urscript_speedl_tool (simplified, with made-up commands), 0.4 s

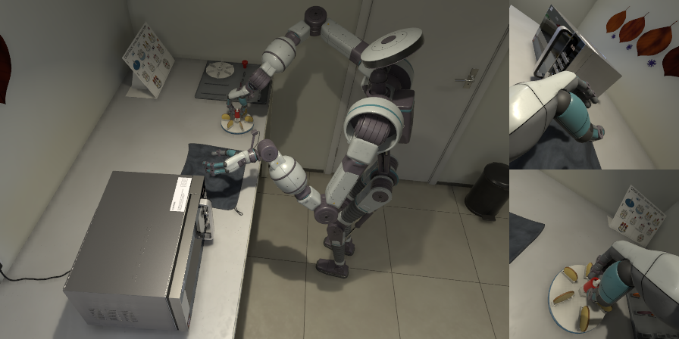R -71 1348 1676, 0 100 0, -93 0 37, 20, tips 20 36 153, 33 76 154, 9 77 154. L -169 1248 1212, -90 26 36, 37 0 93, 56, tips 21 -20 153, 34 -96 154, 9 -96 154. Base. Camera 1439, 1 73 68, 100 -2 0

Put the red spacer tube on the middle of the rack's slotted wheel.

right: speedl(in_tool([0.001, -0.002, 0.037, 0.00, 0.00, 0.00]), a=5)
right: rq_move(245)
right: set_thumb([0.000, 0.000, 0.000])
right: set_index([0.000, 0.000, 0.000])
right: set_middle([0.000, 0.000, 0.000])
left: speedl(in_tool([0.000, 0.000, 0.000, 0.00, 0.00, 0.00]), a=5)
left: rq_move(135)
left: set_thumb([0.000, 0.000, 0.000])
left: set_index([0.000, 0.000, 0.000])
left: set_middle([0.000, 0.000, 0.000])
set_base([0.000, 0.000, 0.000])
